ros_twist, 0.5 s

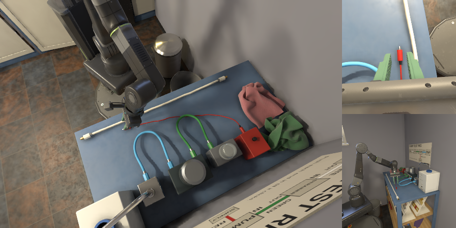R 431 -250 73, -22 -36 -91, -85 53 0, 28. Base. Camera 727 -316 785, -23 28 -93, 77 64 0

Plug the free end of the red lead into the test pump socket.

twist: {linear: {x: -0.004, y: -0.001, z: -0.103}, angular: {x: 0.00, y: 0.00, z: -0.05}}
gripper: {position: 0.028}
cmd_vel: {linear: {x: 0.000, y: 0.000}, angular: {z: 0.000}}
